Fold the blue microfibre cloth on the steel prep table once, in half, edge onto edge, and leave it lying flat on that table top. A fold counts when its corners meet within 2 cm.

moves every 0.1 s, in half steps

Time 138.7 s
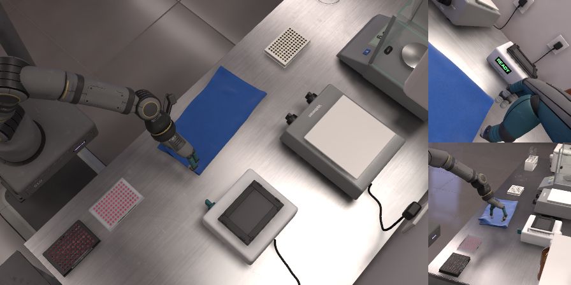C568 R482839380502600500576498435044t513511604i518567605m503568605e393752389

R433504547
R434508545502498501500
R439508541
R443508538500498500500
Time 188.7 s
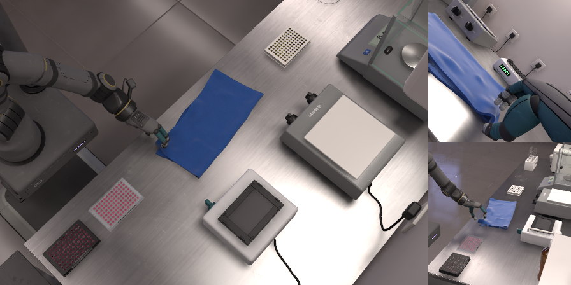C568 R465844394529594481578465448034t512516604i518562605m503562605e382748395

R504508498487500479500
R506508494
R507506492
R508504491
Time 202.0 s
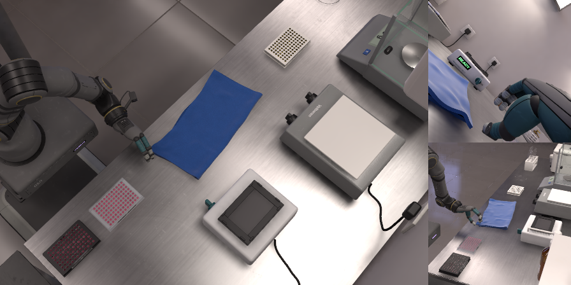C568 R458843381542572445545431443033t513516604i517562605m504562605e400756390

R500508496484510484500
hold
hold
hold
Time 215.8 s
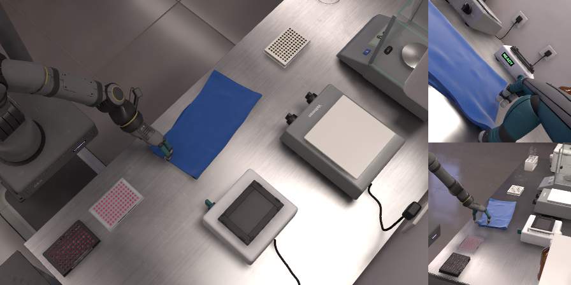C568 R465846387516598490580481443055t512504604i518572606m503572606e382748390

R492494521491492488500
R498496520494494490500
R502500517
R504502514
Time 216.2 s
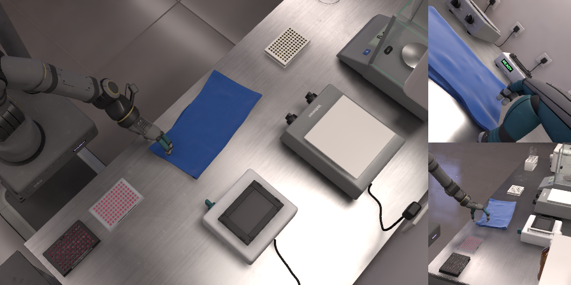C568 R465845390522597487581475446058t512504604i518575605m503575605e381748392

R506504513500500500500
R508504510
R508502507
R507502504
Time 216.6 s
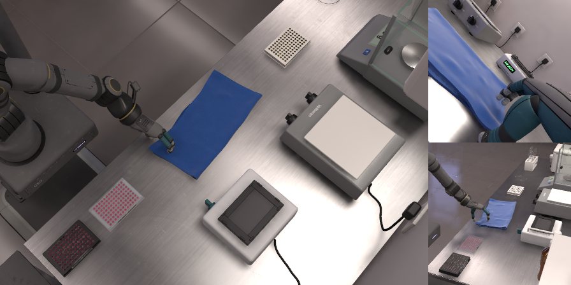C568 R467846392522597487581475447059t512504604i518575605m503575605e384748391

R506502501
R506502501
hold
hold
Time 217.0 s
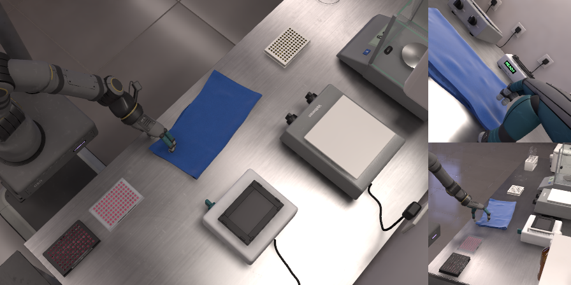C568 R467846393522597487581475446059t512504604i518575605m503575605e385749390

hold
R505498496
R509498493
R511498490
R511498490
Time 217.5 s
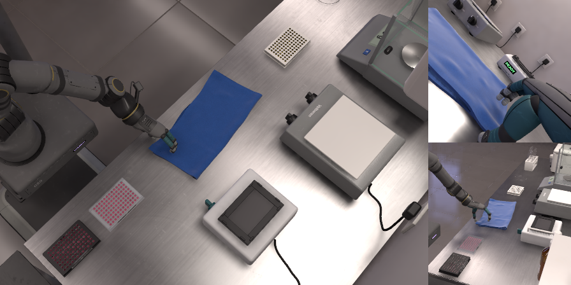C568 R468846392522597487581475446059t512504604i518575605m503575605e386749390

R508498491
R507498492
R507498492
R507500492
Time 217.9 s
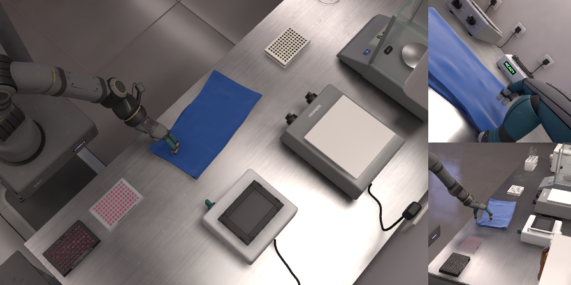C568 R470846391522597487581475446059t512504604i518575605m503575605e386749389

R507500492
R507500492
R507500492
R506500494
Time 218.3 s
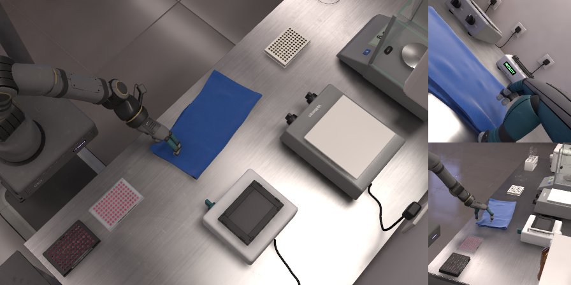C568 R471846390522597487581475447059t512504604i518575605m503575605e387750388

R506500494
R506500494
R507500492
R507500492
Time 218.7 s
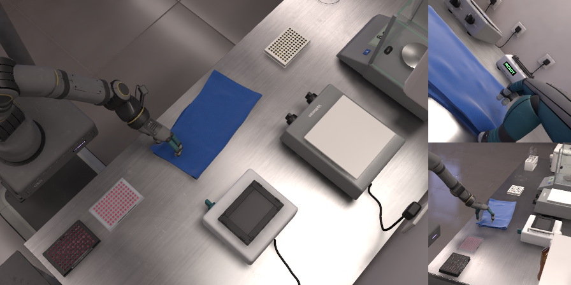C568 R472846390522597487581475447059t512504604i518575605m503575605e388750388

hold
hold
hold
hold
R498496499
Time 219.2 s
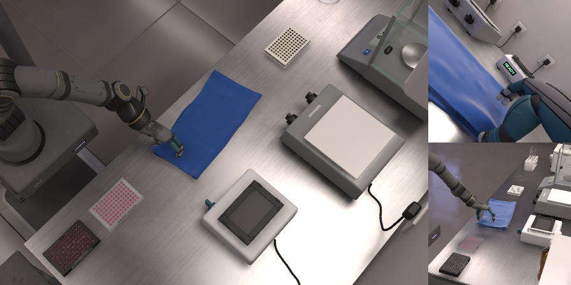C568 R473846389522597487581475446059t512504604i518575605m503575605e389750387

R497494501
R496488502
R496486502
R495480501
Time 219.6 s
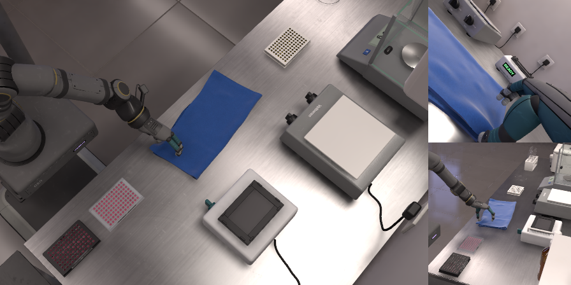C568 R472845390522597487581475447059t512504604i518575605m503575605e387750388

R495478501
hold
R498490499
hold
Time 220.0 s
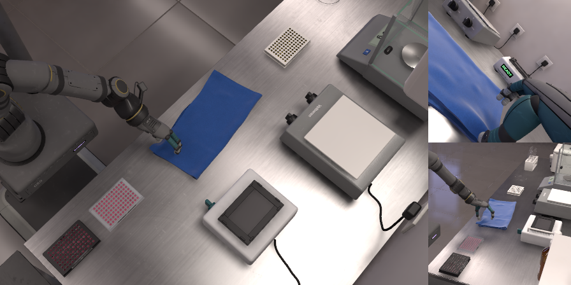C568 R472843390522597487581475446059t512504604i518575605m503575605e385749390

hold
hold
R489500498
R479502497
R471504495
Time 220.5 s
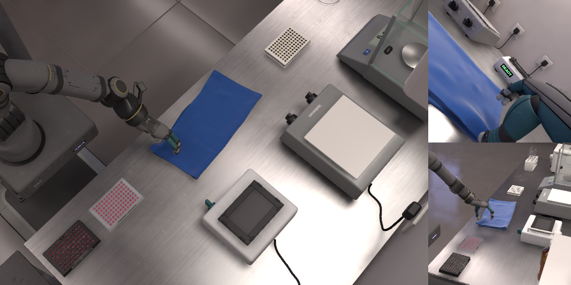C568 R471843390522597487581475447059t512504604i518575605m503575605e384748390

R467508492
R471510490
R477510489
R487508486
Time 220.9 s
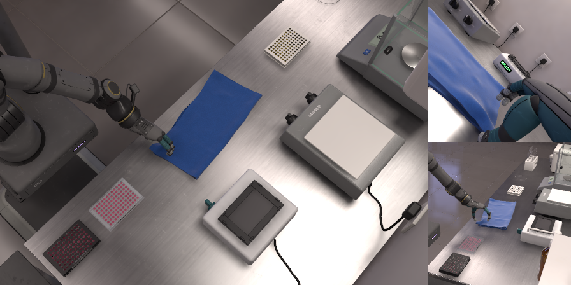C568 R466844389522597487581474447059t512504604i518575605m503575605e380748392

R497506485
R504506486
R506504485
R509502489
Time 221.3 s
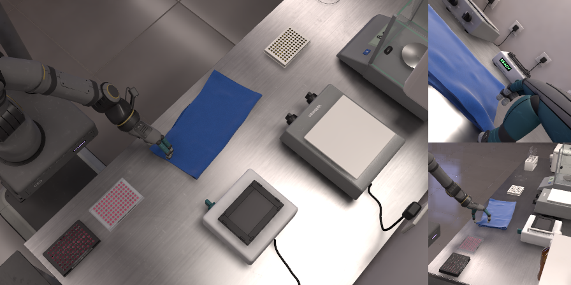C568 R466845387522597487581475447059t512504604i518575605m503575605e381748392

R509502489
R510502492
R510504492
R509502493
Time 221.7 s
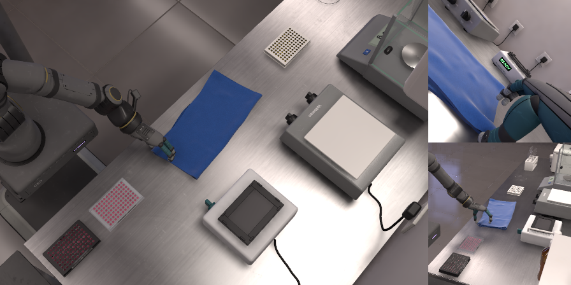C568 R467845386522597487581475446059t512504604i518575605m503575605e382748390

R507502492
R507502492
R507502492
R507500492
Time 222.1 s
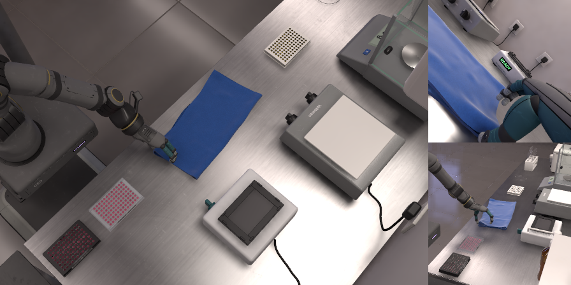C568 R469846385522597487581475446059t512504604i518575605m503575605e384749389

hold
R504498493
R503498495
hold
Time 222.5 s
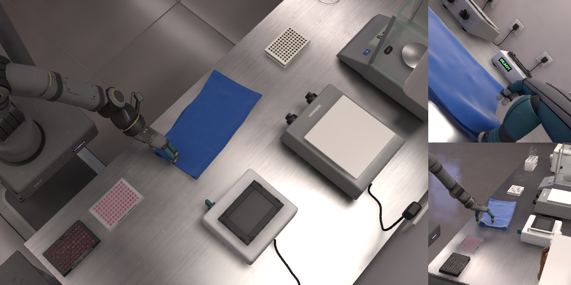C568 R469846384522597487581475446059t512504604i518575605m503575605e384749389

hold
R501500498
hold
hold
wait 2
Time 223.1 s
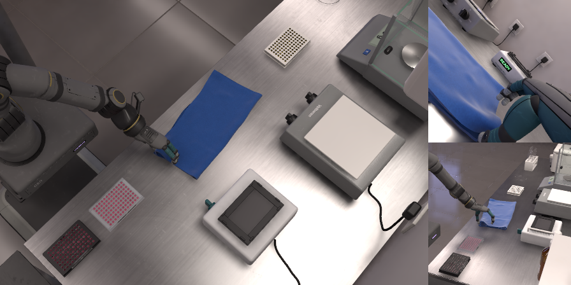C568 R470846384522597487581475446059t512504604i518575605m503575605e384749389

R497498501
R495496501
R494494503
R494492503
R496490502
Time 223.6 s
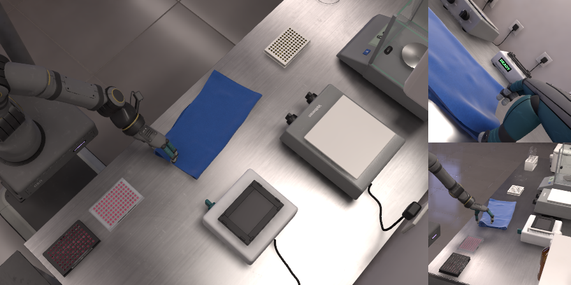C568 R469845385522597487581474447059t512504604i518575605m503575605e383749390

R496488502
hold
hold
hold
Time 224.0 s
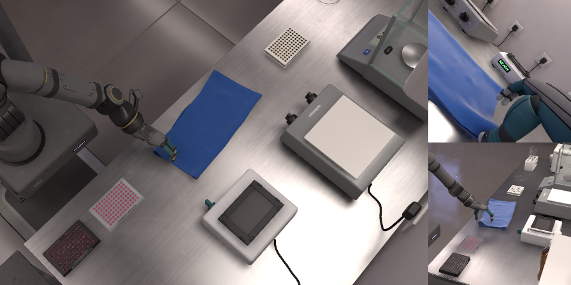C568 R468844385522597487581475447059t512504604i518575605m503575605e382748391

hold
hold
hold
hold
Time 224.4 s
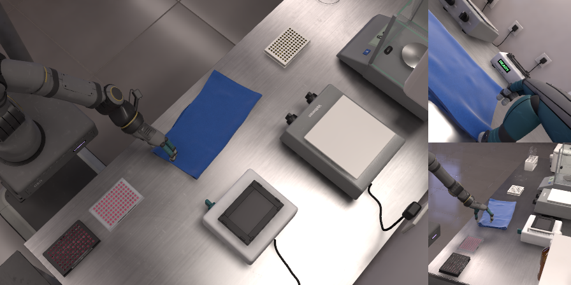C568 R468844385522597487581475446059t512504604i518575605m503575605e382748391

R494494499500498500500
R488488497
R480484495502496501500
R476482493502494501500
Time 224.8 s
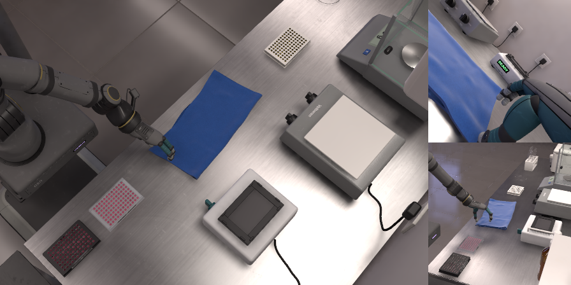C568 R467842385522597487581475448059t512504604i518575605m503575605e379747393

R474484489501494503500
R472484484501492503500
R474488478501492503500
R475490471501492503500
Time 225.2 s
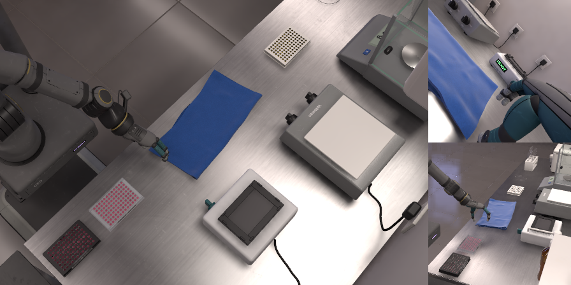C568 R462840383521597489584476451059t512504604i518575605m503575605e372746398

R476494470501494503500
R477496468501494503500
R480498470502494501500
R484500472502494501500
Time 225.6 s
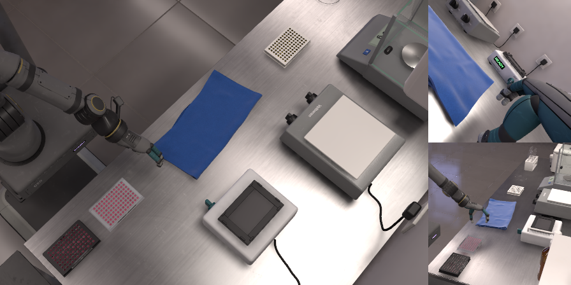C568 R459839378521597490586477454059t512504604i518575605m503575605e368746401

hold
hold
R499500495
hold
hold
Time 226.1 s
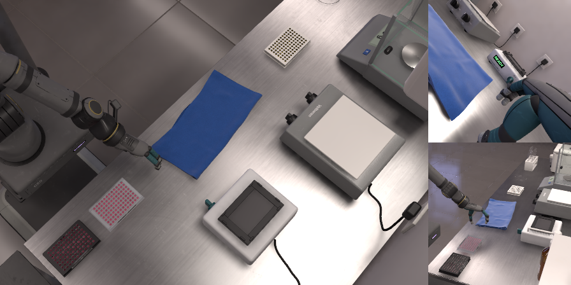C568 R458839377520597490586477455059t512504604i518575605m503575605e367746401

hold
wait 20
R501498494502496497500
R499500490503490495500
R498502487507484492500
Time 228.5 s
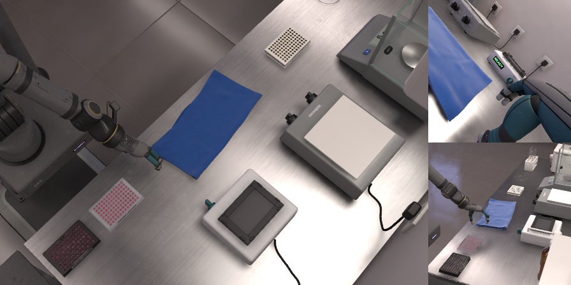C568 R458839376522597492587476457059t512504604i518575605m503575605e367746401

R496502486507480492500
R497504485508478491500
R498504483509476489500
R499504481510472487500
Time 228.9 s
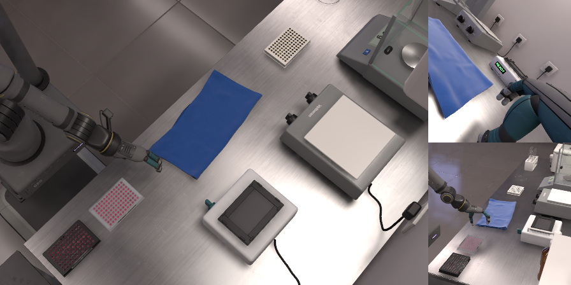C568 R459840374529596498590472467059t512504604i518575605m503575605e366746397

R498506480510470487500
R497506482510468487500
R493508484513468486500
R493506484513466486500
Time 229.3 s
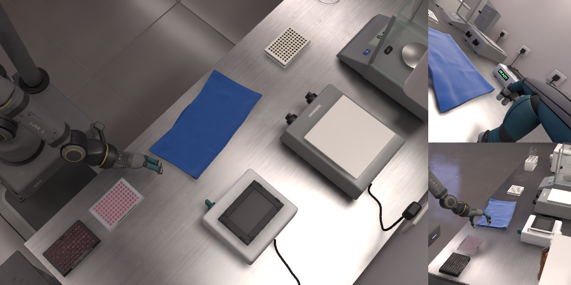C568 R459840371536593508592467480059t512504604i518575605m503575605e368746392

R493506484513466486500
R495506481511466485500
R496506479511468485500
R496506479511470485500
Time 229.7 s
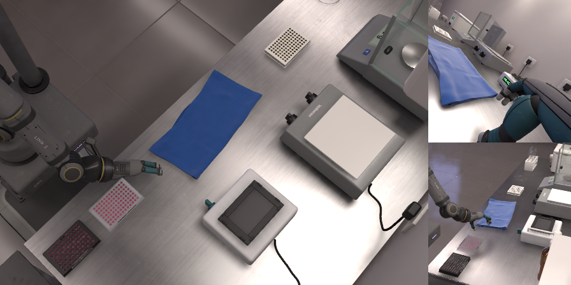C568 R459841369540590519592461493059t512504604i518575605m503575605e376747390

R498506480510470487500
R497504482510472487500
R498504483509474489500
R498502483509478489500
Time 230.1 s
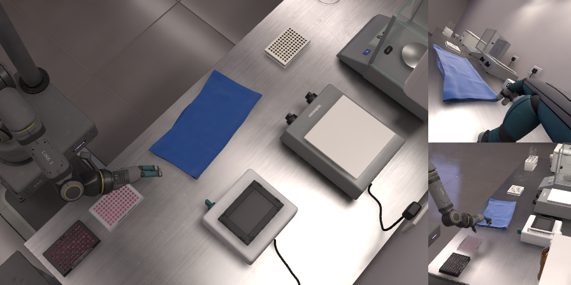C568 R459842367542585531589454507059t512504604i518575605m503575605e385749386

R499502486508482491500
R499502490504486493500
R500502496502492497500
hold
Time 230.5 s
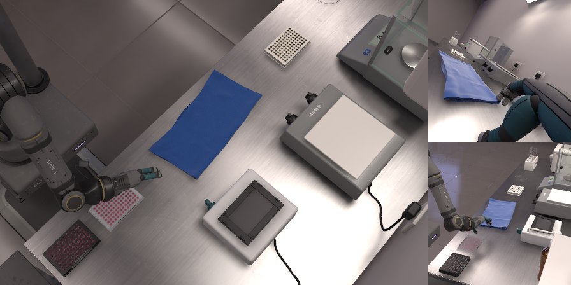C568 R459842366542583536586451512059t512504604i518575605m503575605e390752383

R501500498
hold
hold
R498480499497502505500t501496500i500505500m500504500
R499460502494504510500t501490500i500510500m500510500
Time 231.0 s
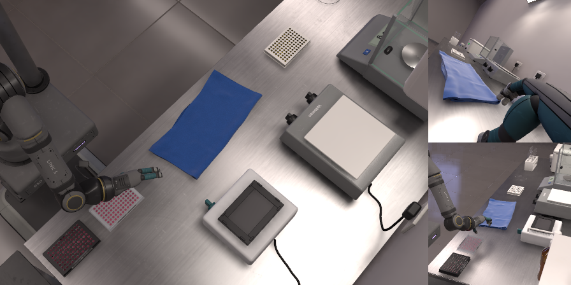C568 R459841366541584536587452512062t513502604i518577606m503577605e390751383

R500444504492504514500t500486499i500515499m500515500
R500438504491504516500t500483495i500516495m500518496
R500436504488504516500t500483493i500517492m500518493
R498436503488504516500t501482490i500518489m500515491
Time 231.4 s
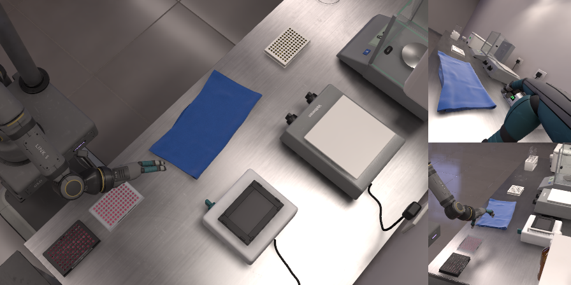C568 R459832366535589530591460512081t513483600i518596600m503597601e378747388

R494434506488504516500t499484488i500517488m500514490
R491434507488506516500t500489490m500511491
R491434507488506516500
R491434507488506516500
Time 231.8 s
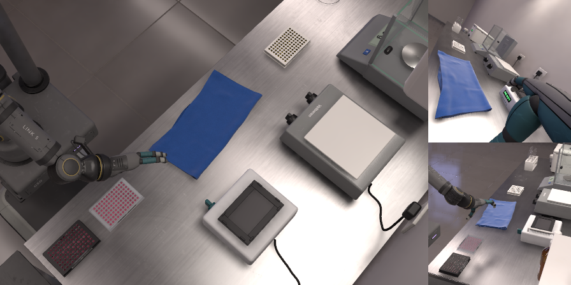C568 R457822367527593524594469512081t513469589i518610590m503610591e366746391

R493436508489504515500
R493438508489504515500e453504509
R494454503493504512500
hold
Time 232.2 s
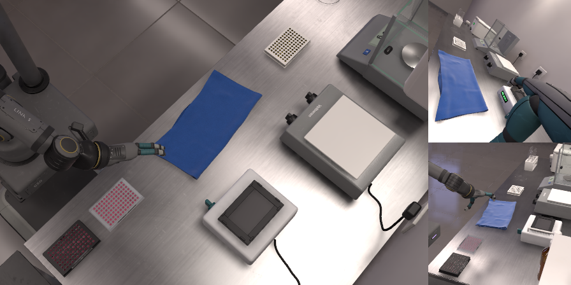C568 R456814368521596518596476512081t513469589i518610590m503610591e358746393

hold
hold
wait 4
R501502498
R503502499
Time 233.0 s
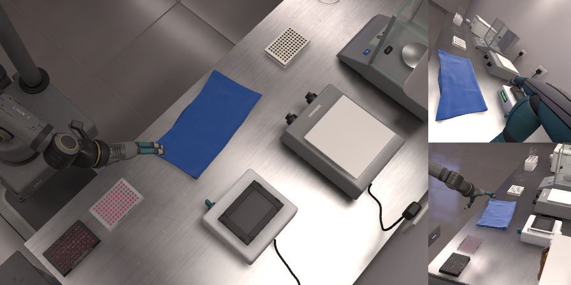C568 R455812368520596518597478511081t513469589i518610590m503610591e357746393

hold
hold
hold
hold
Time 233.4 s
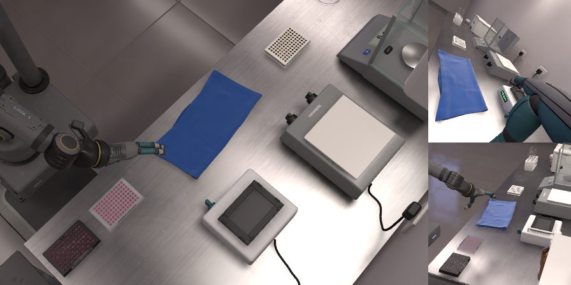C568 R456812368520596518597478511081t513469589i518610590m503610591e358746393

hold
hold
hold
hold
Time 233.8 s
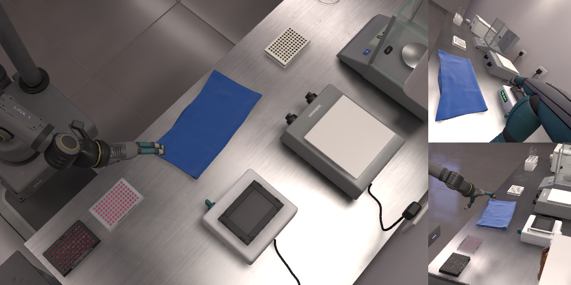C568 R456813368520596518597478511081t513469589i518610590m503610591e358746393

hold
hold
hold
hold
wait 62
done
